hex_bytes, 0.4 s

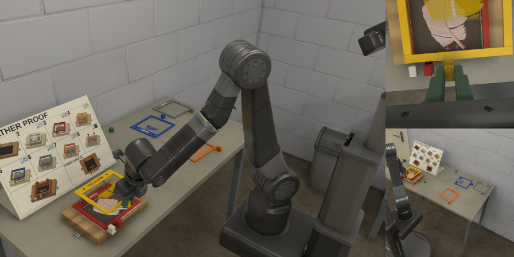R -163 755 805, -24 95 19, 59 -1 81, 13. Base. Camera 863, 3 51 86, 100 -6 0

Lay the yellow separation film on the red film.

7D0771854800800800FFE800800800
